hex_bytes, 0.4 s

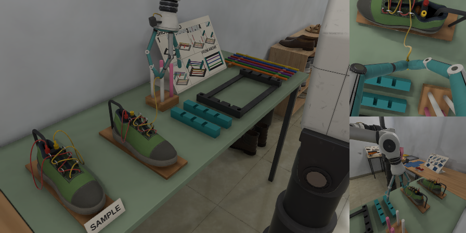R -47 395 873, -13 97 -21, -50 12 86, 83, tips 0 -4 199, 4 3 198, -116 67 179. Camera 1419, 0 54 84, 100 -1 0

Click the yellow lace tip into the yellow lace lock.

8F77DE8C8936B138FC893800800800800800800800800800
